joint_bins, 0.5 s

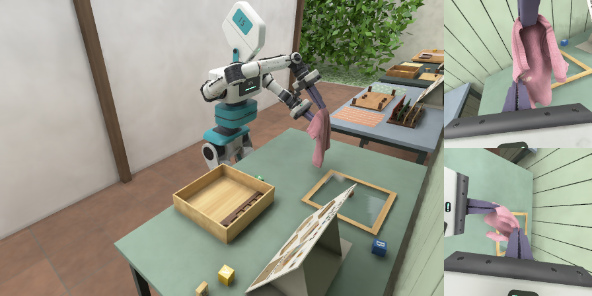R joints 120 21 -97 88 86 -73 -15, 601 -35 367, 61 12 -78, 79 -13 60, 3. L joints 54 13 -59 111 -2 -97 44, 593 36 237, 89 2 -45, -11 -96 -26, 3. Torso joints 361. Base. Camera 1051 -1226 801, -60 64 -48, 74 67 -3

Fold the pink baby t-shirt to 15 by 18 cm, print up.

130 114 126 111 134 113 123 2 150 157 149 135 199 129 56 3 128 128 128 128
